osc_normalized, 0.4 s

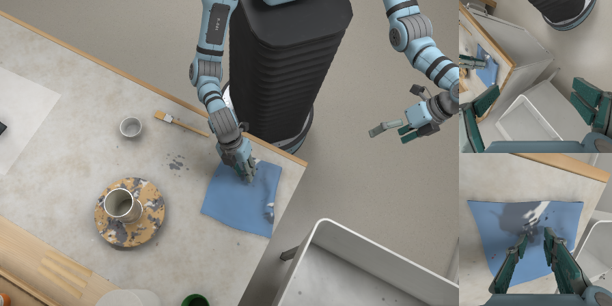R 499 -295 929, 35 16 -92, 56 75 35, 31. L 540 98 1035, -5 -50 -87, 9 86 -50, 120. Camera 800 -428 1998, -33 10 -94, 28 96 0

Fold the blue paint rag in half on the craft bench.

[-0.030, -0.070, -0.001, 0.000, 0.000, 0.000, 0.47, 0.000, 0.000, 0.000, 0.000, 0.000, 0.000, -1.00]
